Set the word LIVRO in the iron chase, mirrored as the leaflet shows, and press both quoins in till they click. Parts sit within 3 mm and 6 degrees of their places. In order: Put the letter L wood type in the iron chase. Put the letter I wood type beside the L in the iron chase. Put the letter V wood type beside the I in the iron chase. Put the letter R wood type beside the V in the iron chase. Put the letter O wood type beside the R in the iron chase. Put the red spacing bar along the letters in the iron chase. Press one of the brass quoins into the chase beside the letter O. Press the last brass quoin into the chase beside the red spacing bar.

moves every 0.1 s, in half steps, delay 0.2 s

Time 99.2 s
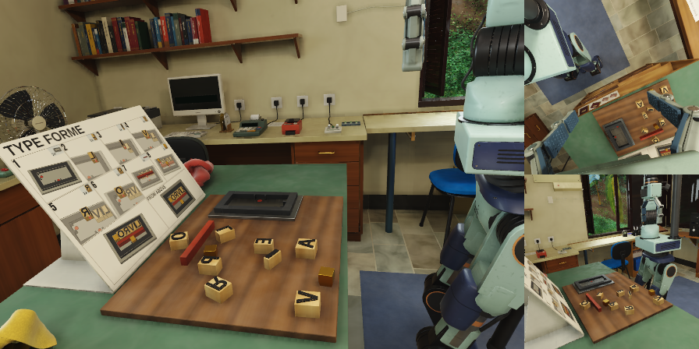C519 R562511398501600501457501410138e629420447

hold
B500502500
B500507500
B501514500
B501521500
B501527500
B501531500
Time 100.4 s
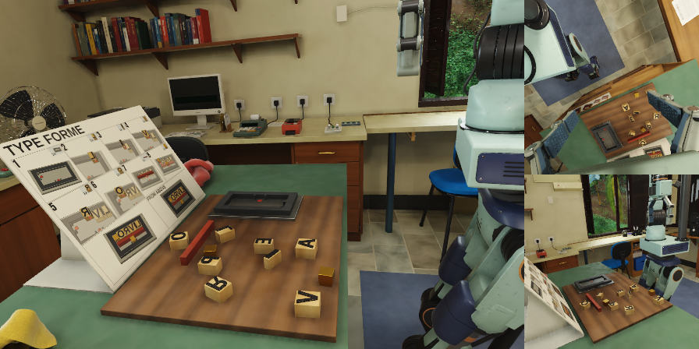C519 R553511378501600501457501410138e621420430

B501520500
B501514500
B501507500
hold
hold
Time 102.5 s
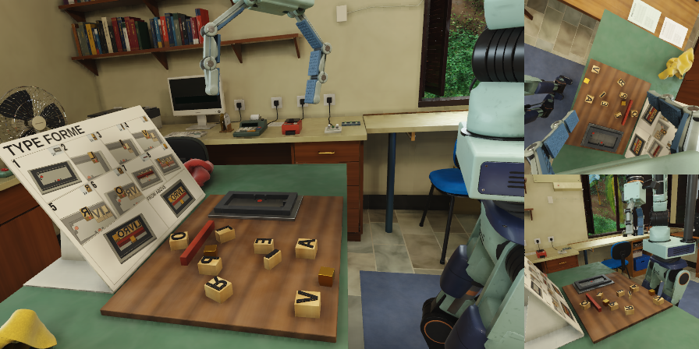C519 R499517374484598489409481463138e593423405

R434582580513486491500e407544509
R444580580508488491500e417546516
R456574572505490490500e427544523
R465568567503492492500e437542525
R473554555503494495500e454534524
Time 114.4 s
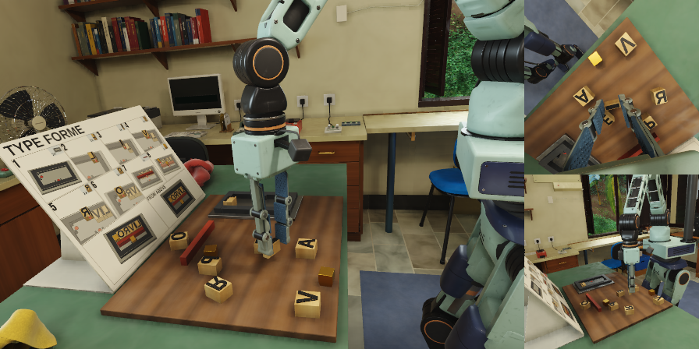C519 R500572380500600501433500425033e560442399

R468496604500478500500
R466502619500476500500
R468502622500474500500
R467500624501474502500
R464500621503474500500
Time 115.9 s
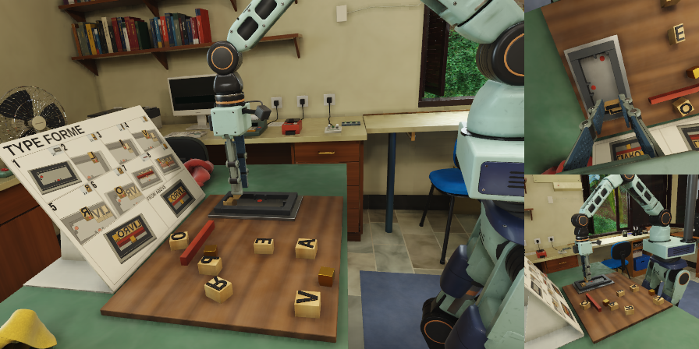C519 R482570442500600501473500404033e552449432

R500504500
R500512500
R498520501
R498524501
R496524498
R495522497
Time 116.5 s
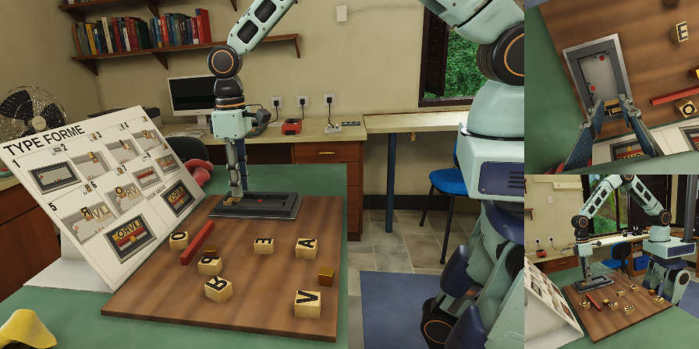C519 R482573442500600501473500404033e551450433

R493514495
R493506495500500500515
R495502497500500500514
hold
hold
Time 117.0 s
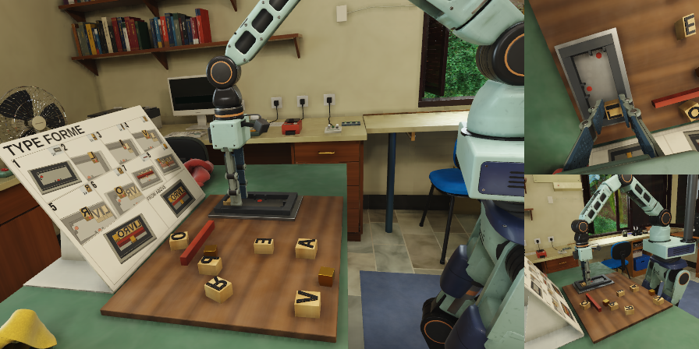C519 R480577441500600501473501404034e549453432

hold
hold
R500494500
R500486500
R502478499
R503474492500504500500
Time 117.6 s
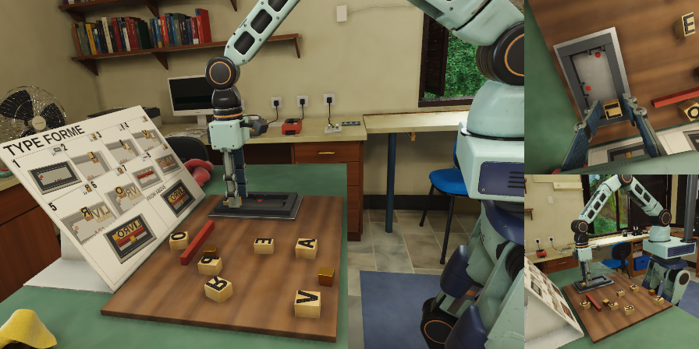C519 R480577441500600501473501404047e549453432

R511476467500516500500
R519482439500530500500e515476469
R527488408500544500500
R534494389500552500500
R539498380500556500500
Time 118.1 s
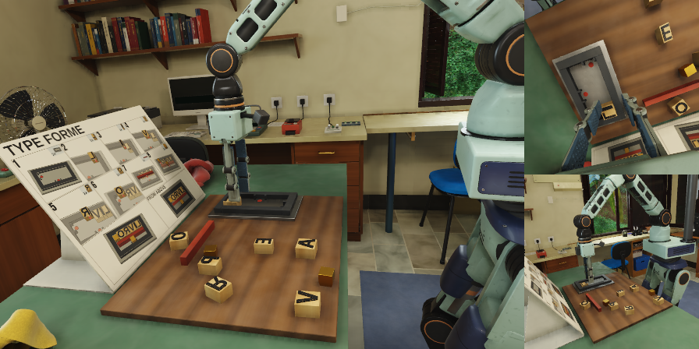C519 R483571434500600501462500408047e552448428

R540500378499560498500
R542502380499560498500
R544504380499560498500
R544500380500560500500
R541498383500558500500
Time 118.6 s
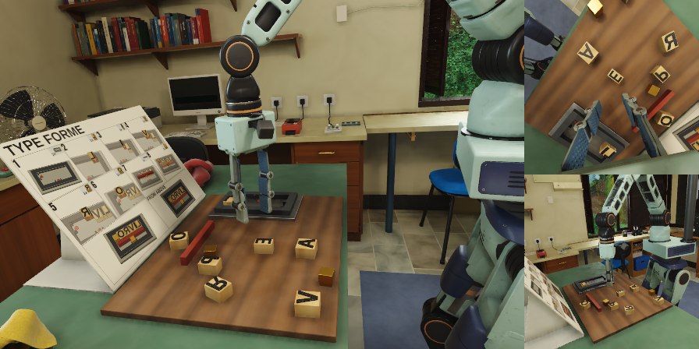C519 R493571402500600500420500439047e557442409

R540498384500558500500
R541500383499560498500
R541504385499558498500
R536508395500552500500
R526510422500538500500
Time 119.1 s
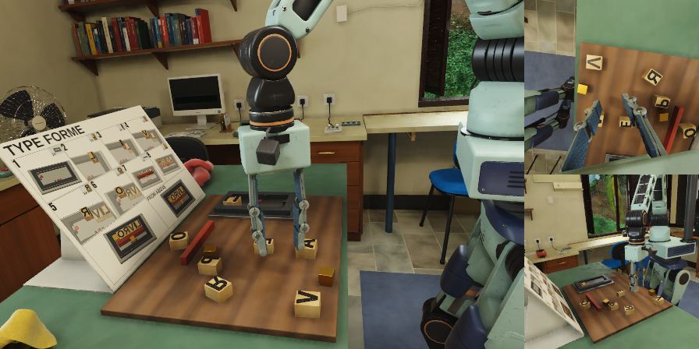C519 R505571369500600501400500491047e565441389

R517510449500526500500
R506510476
R502508493
R502506499497500500500
R500504500
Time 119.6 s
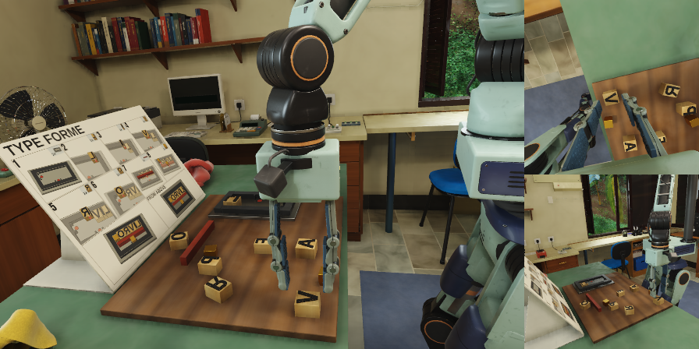C519 R511573350501600501403500522047e569444377

R499502498500500500500
R499500498
hold
hold
hold
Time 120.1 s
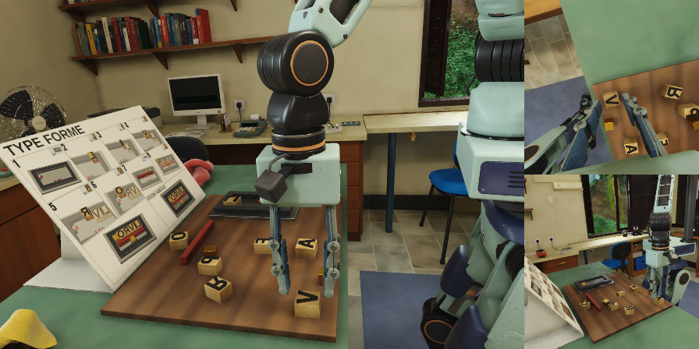C519 R511574350501600500403501522047e568444377

R501508502500502500500
R501518502
R500522500
R500522500
R500514500
R500508500
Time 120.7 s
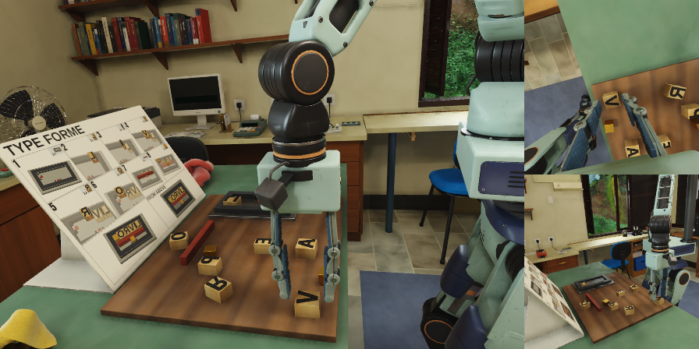C519 R511577350501600500403501523047e567446376

hold
hold
R500500500500500500477
hold
hold
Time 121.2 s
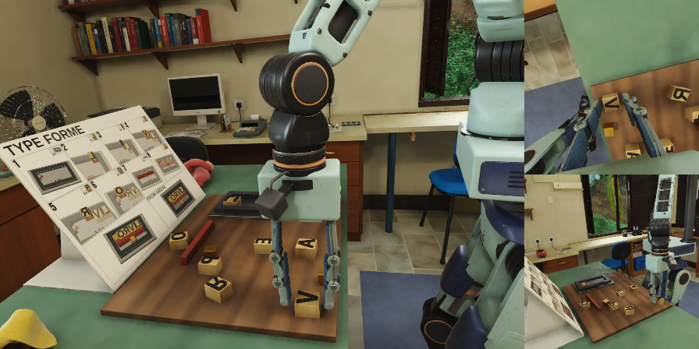C519 R511579350501600500403501523047e566447376

hold
hold
hold
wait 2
R501488502
R501476502
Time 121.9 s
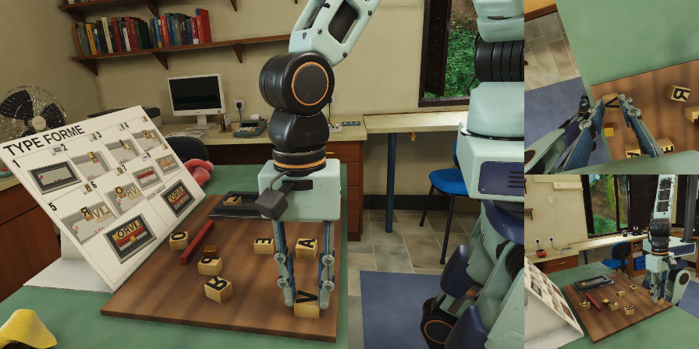C519 R511579350501600500403501523033e566447376

R500462500
R497458503500498500500
R491462521500490500500
R485472544500480500500
R476486576500464500500
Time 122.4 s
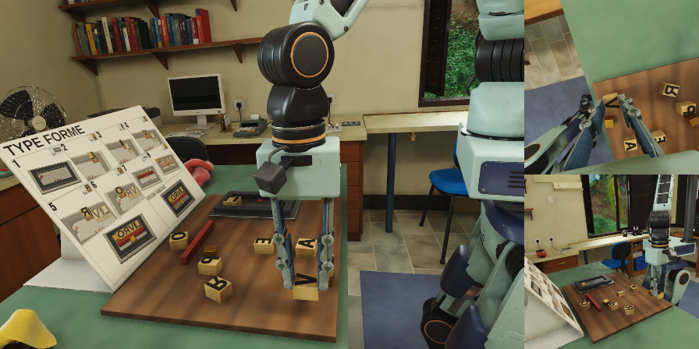C519 R511571351500600500402500522033e569443378

R467496602500450500500
R463498619500442497500
R464496624502440499500
R465498628500438500500
R466500627500438500500
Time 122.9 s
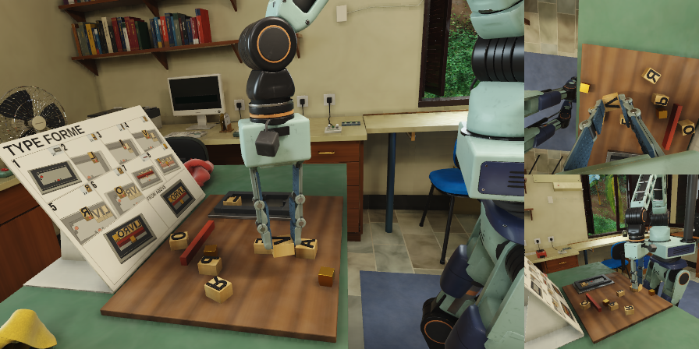C519 R503568376501600500402501481033e565440391

R467502624500438500500
R467502621501438502500
R467500624501438502500
R466500627501436502500
R468504620500440500500
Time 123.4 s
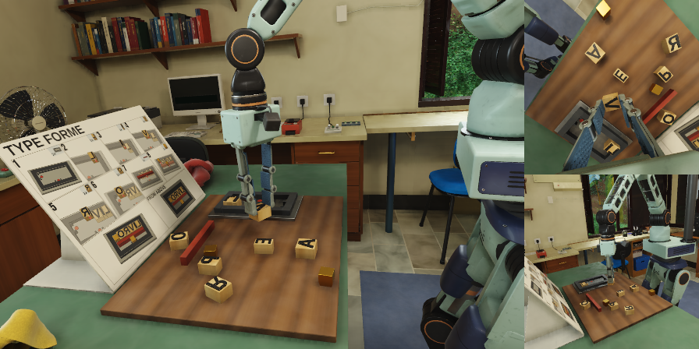C519 R494568411500600501429500429033e560440411

R472508614500444500500
R477508586501458502500
R485506553501472502500
R493506522
R498504507503496500500
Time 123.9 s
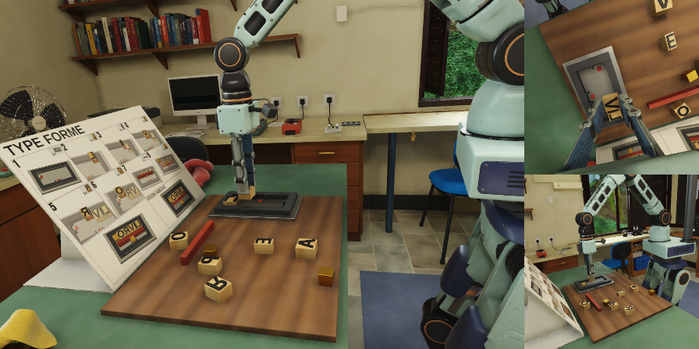C519 R486569439500600500469500405033e555445430

hold
R502500499500500500500
hold
hold
R500506500
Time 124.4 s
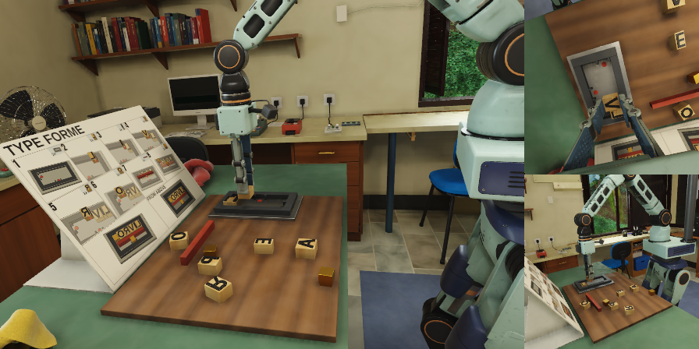C519 R485570441500600501473501404033e554446431

R500512500
R500518500
R499524498
R496524498
R493518495
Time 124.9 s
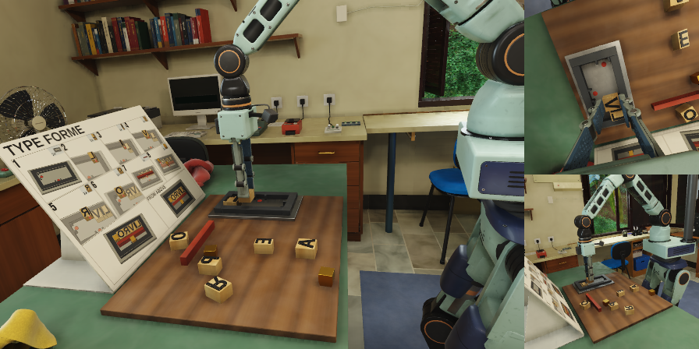C519 R485573441500600501473501404033e553447432

R493512495
R496508495500500500514
R497502497
hold
hold
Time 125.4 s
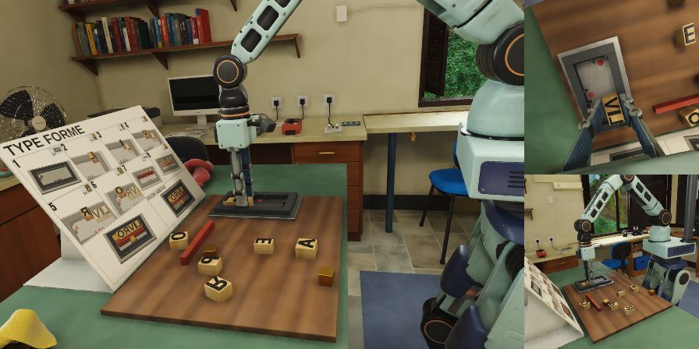C519 R484577440500600501473501404041e551450431

R498500501
hold
hold
hold
R500494500
R500486500
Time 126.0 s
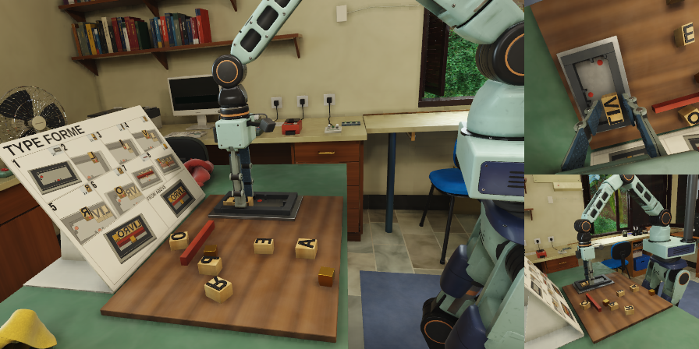C519 R484577440500600501473501404047e550450431

R500480497500498500500
R499478490500496500500
R497480469500486500500
R493484440500474500500
R494492410500462500500
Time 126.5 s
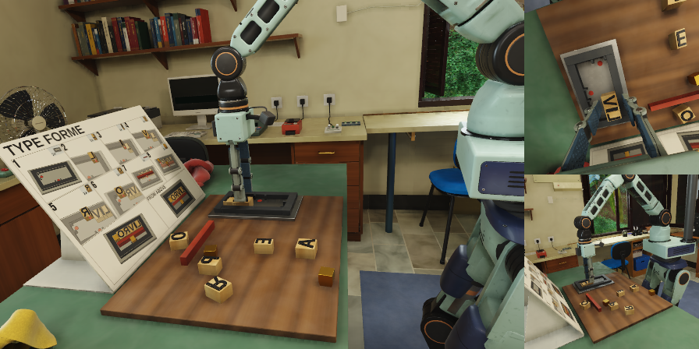C519 R484573439500600501475500403047e552448431

R493500387500452500500
R492502383500448500500
R489502380500446500500
R488500381500448500500
R486500380500448500500
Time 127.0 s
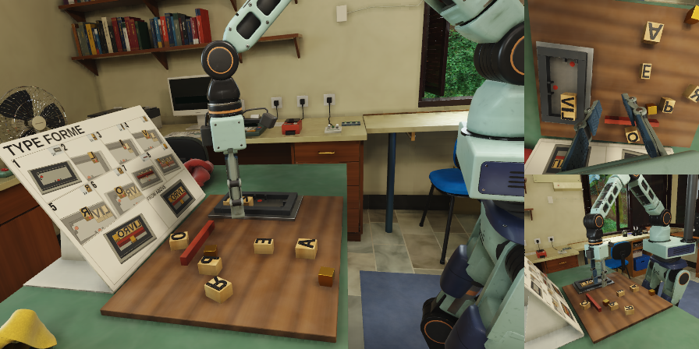C519 R481571412499600501516501401047e551448422

R488500381500446500500
R488500381500448500500
R492502383499450498500
R495508390497454500500
R496512419498466501500
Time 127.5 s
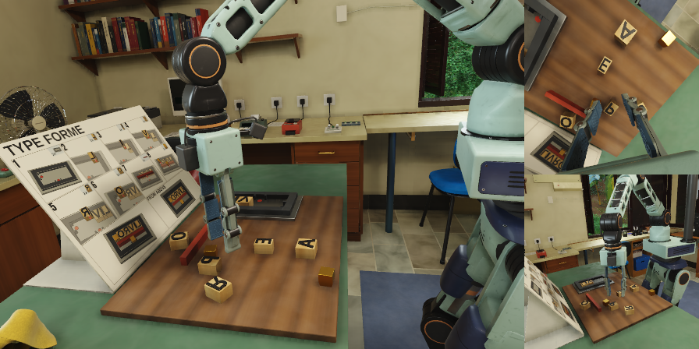C519 R477571379500600501561501421047e546454410

R495512449498478501500
R498510476498490501500
R499508493
hold
R500500503500500500500
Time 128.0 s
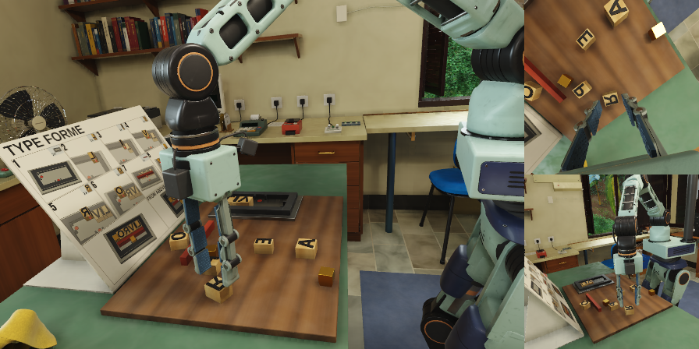C519 R475574363500600500578500437047e542461402

R500500503
hold
hold
R500510503500498500500
R500518503
R500520503
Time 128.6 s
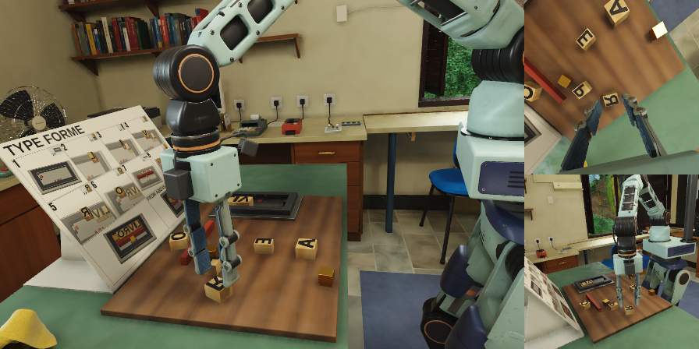C519 R475574363500600500578500437047e542461402

R501518502
R501514502
hold
R500502500
R500500500500500500477
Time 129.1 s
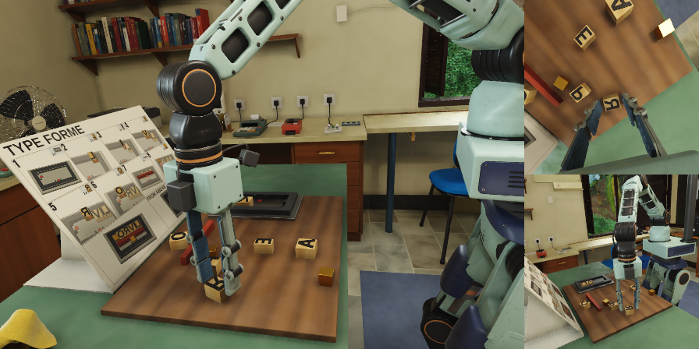C519 R475579363500600500579500438047e541463402

hold
R500502500
hold
hold
hold
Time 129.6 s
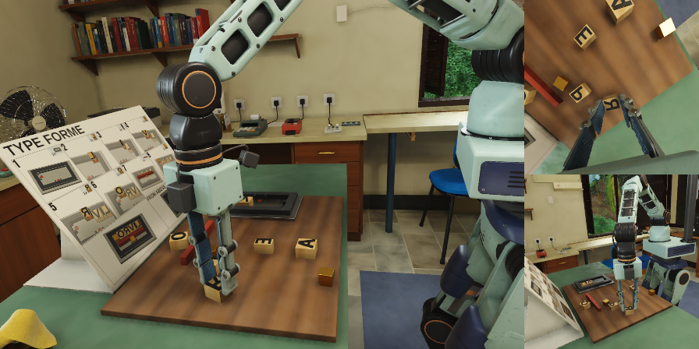C519 R475579363500600500579500438034e540463402

R500490500
R502476499
R500462500
R500456506500502500500
R503460521500508500500
R510470542500518500500e518472530
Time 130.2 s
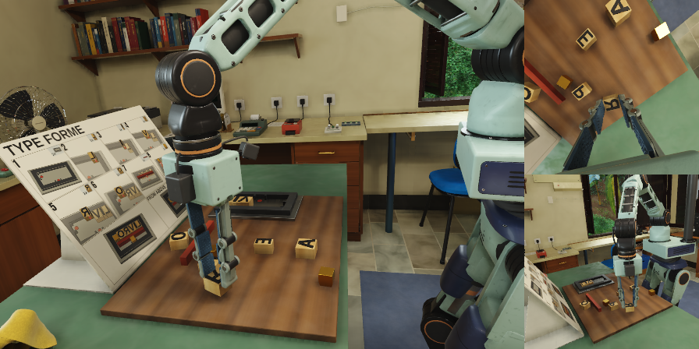C519 R476575363500600500579500438033e542461402

R516482576500534500500
R522492605499546498500
R522498618499552498500
R523498622502556499500
R525498621502556499500
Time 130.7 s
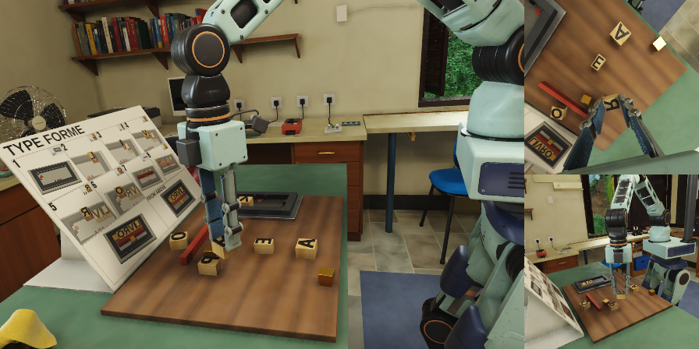C519 R479568379499600500562500421033e548452411

R528500621502554499500
R526502623500554500500
R525502624500554500500
R524504619502554499500
R523506609502550499500
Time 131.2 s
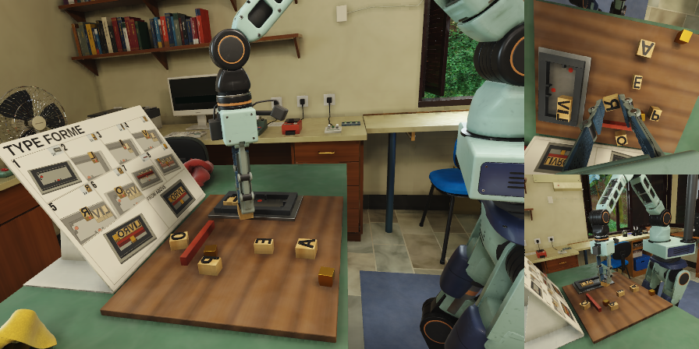C519 R487568413499600500514500401033e556444423

R517508581502536499500
R509506550500524500500
R504506523
R501506507
R498504501502500499500
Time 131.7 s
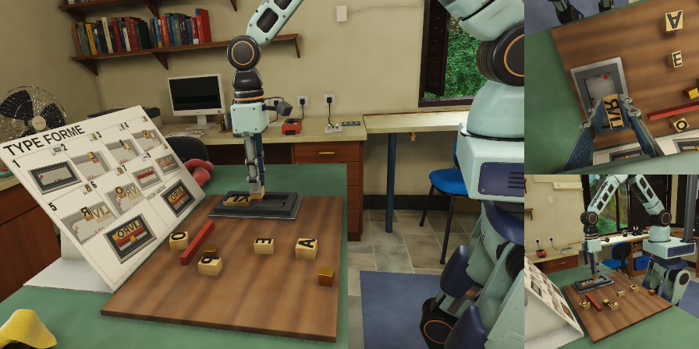C519 R493569438500600500475500403033e559442431

hold
hold
hold
R500506500
R498512501
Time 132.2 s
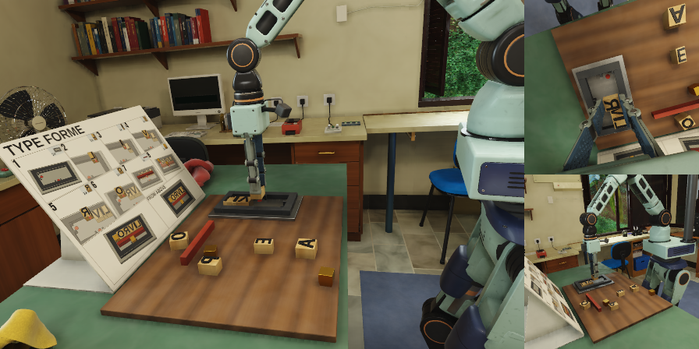C519 R493570439500600501473501404033e558443431

R498518501
R497522500
R496524498
R495522497
R493514495
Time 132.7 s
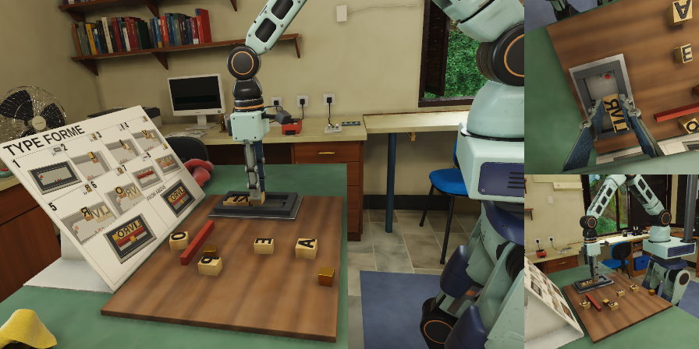C519 R492574439500600501473501404033e556445431

R493506495498500501514
hold
R499500498
hold
hold
